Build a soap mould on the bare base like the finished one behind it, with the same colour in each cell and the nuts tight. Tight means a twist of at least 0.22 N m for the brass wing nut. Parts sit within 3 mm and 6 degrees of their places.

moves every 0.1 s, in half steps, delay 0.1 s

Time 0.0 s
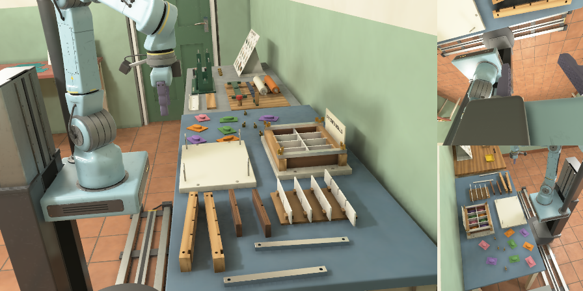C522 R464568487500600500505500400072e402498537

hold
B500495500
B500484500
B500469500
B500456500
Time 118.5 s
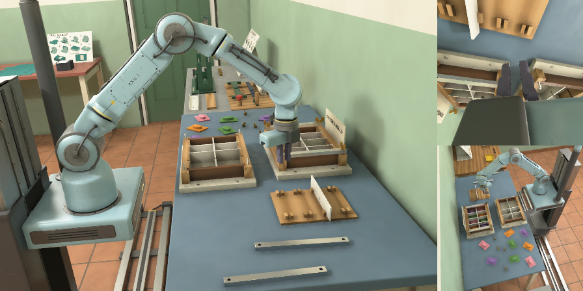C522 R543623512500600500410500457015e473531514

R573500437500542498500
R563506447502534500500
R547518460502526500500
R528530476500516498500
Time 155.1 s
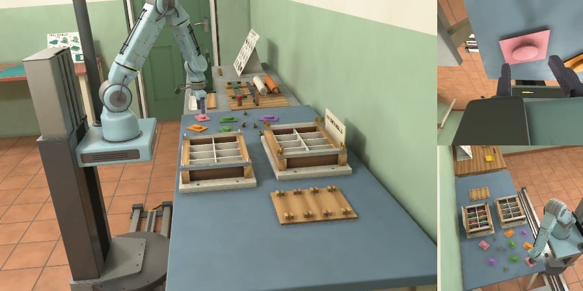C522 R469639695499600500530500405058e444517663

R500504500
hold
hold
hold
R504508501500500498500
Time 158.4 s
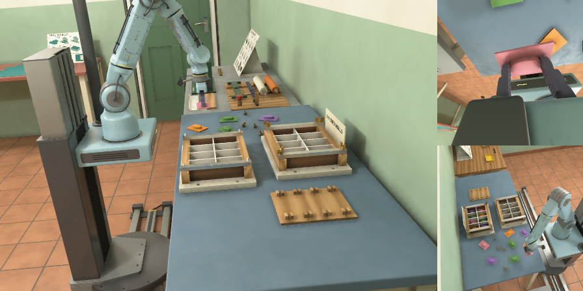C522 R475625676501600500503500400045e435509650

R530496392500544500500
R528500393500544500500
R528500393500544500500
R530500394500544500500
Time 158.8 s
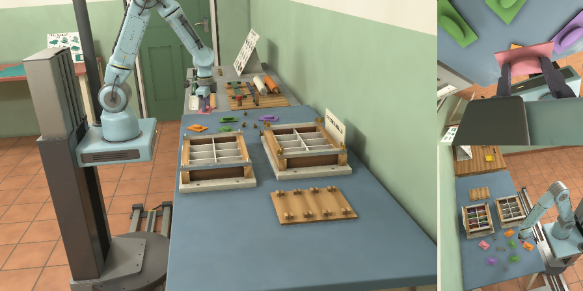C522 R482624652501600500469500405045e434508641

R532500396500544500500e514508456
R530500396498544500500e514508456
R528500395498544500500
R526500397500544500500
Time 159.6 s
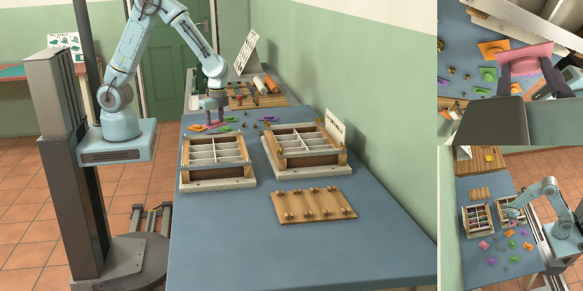C522 R494624606500600500416500445045e441512623

R530500394500544500500
R530500396500544500500
R528500403500542500500
R522500416500534500500
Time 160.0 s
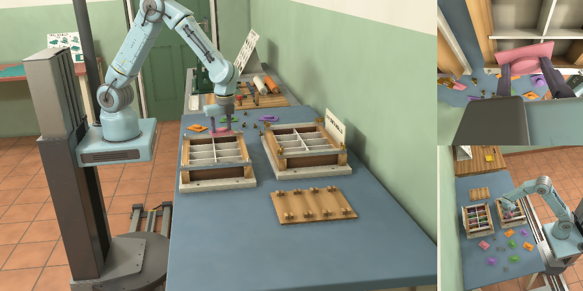C522 R501624582501600500403501477045e447518614

R518502435500526498500
R511508463500516498500
R503516483500508500500
R501520496
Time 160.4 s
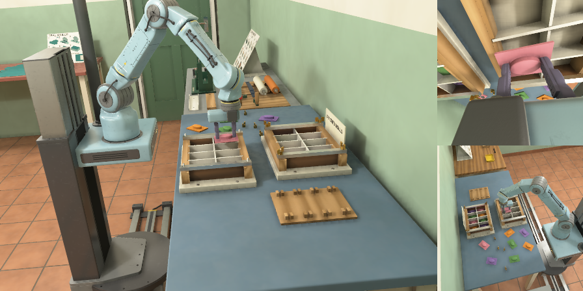C522 R504626570501600500400501494045e452523608

R500520500
R500514500
hold
hold
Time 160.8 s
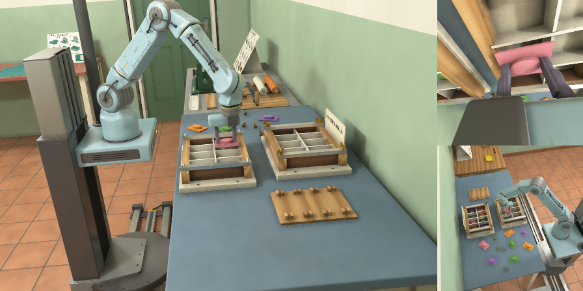C522 R504629570501600500400501494045e453525607

hold
R500504500
R500508500500498502500
R500512500
R500514500
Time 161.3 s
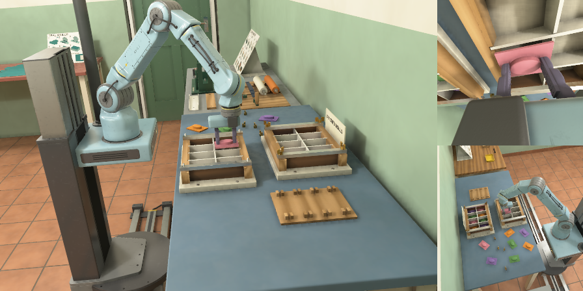C522 R504630570500600500400500493045e454526606

R500514500
R500510500
hold
hold
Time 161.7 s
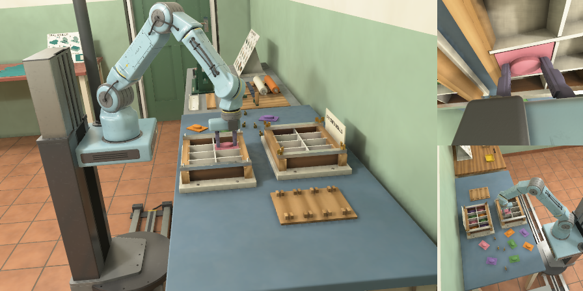C522 R504633570500600500400500493045e455527606

hold
R500512500
R500524500
R502532500
R500534500
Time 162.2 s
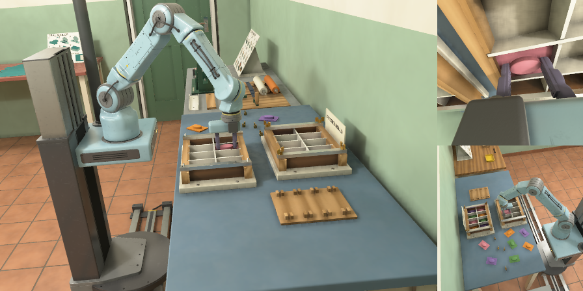C522 R504636570500600500400500493045e456529605

R500526500
R500512500
hold
hold
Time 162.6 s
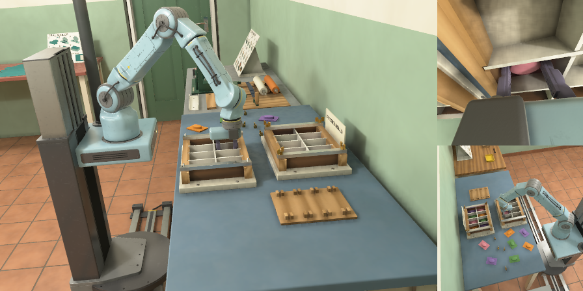C522 R504641570500600500400500493045e459531604

R502502500
R504502501500500500514
R504500501500500500505
hold
R500500500
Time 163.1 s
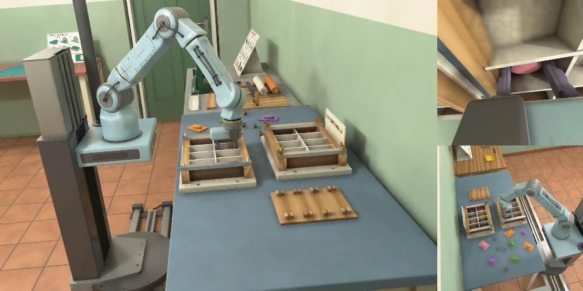C522 R505641570500600500400500493050e459532604

R500496500
R500478500
R498456500
R498432500
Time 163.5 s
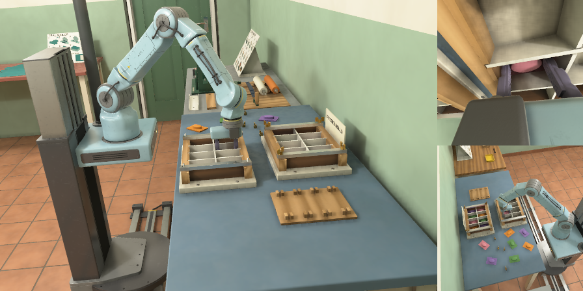C522 R505639570500600500400500493050e458531604

R499424506500498500500
R500444533500490500500
R502470561500484500500e477472527
R505488585500478500500e484476534
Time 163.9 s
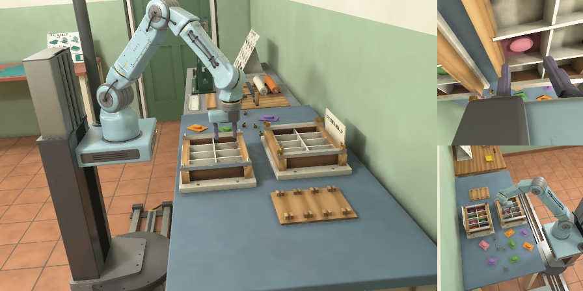C522 R505625575500600500401500488050e451522611

R503496599500474500508
R503498609500472500500
R503500607500472500500
R503504607500470500500
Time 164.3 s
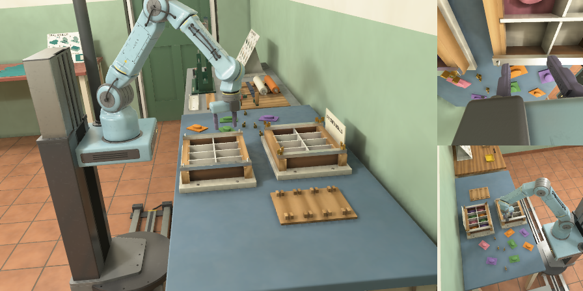C522 R505624594500600500404500472058e449518619

R505514605500470500500
R504536591500476500500
R501556567500482500500
R500564541502490500500
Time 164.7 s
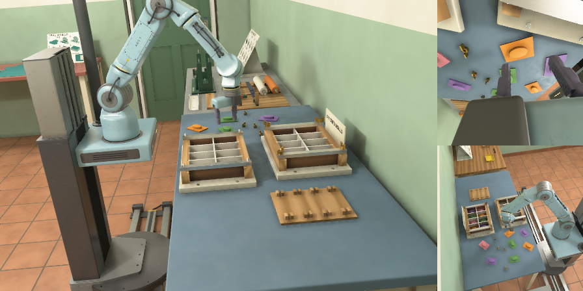C522 R506627616501600500412500452058e451518628

R501556516502496500500
R501540504
R500522500
hold
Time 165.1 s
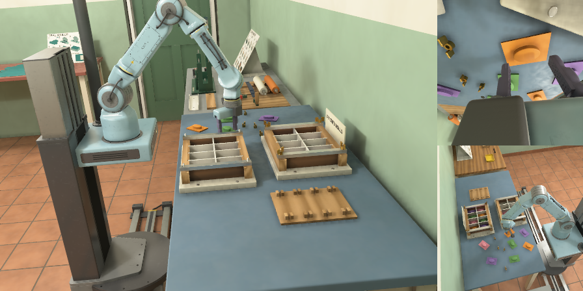C522 R507639622500600501415501448058e458523629

R500502500
hold
R500500500
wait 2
R500508500
R498516498
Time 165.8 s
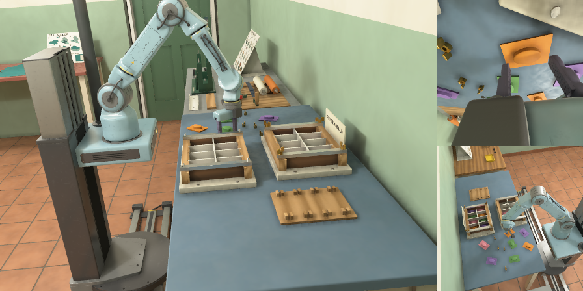C522 R506640622501600501415501448058e458524629

R497524496
R495524497498500500500
R496518499
R498508498500500500500
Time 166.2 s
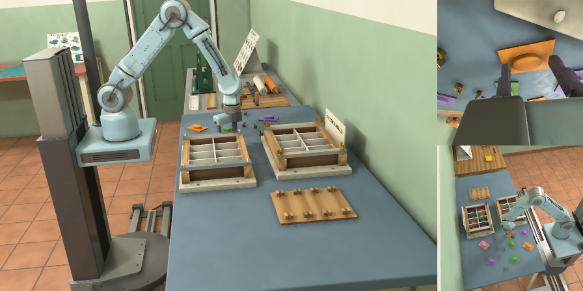C522 R506645621500600500415500448058e461526628

hold
hold
R500500502500500500460
R500500500500500500460
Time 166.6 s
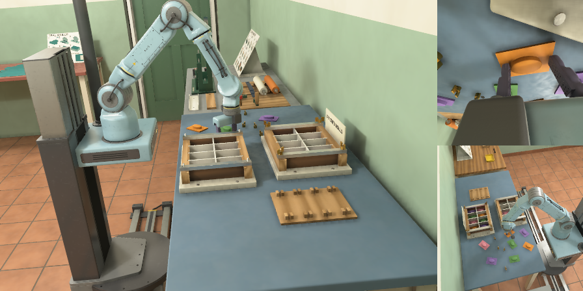C522 R505646621500600500415500448058e461527628

R500500500500500500460
R500500500500500500460
R500500500500500500490
R500500500500500500490
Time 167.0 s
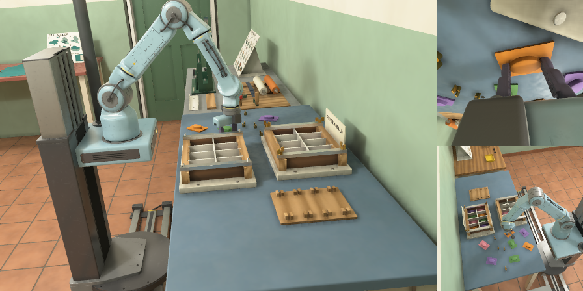C522 R505646621500600500415500448045e461527628

R500498500500500500490
R500486500
R498474500
R500470500
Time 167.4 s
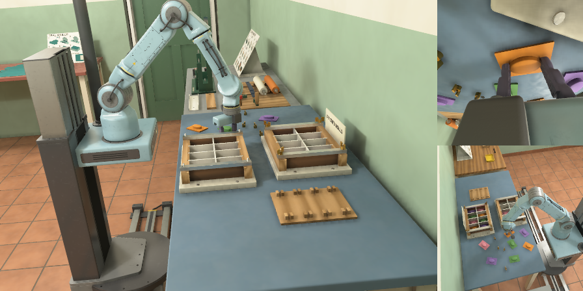C522 R505645621500600500414500448045e461526628

R500474500
R500484500
hold
hold
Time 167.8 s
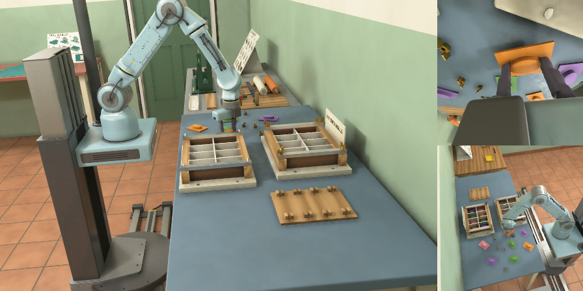C522 R505639621500600500415500448045e457523629

hold
R501480496500502500500
R499458486500506500500
R497438462500514500500
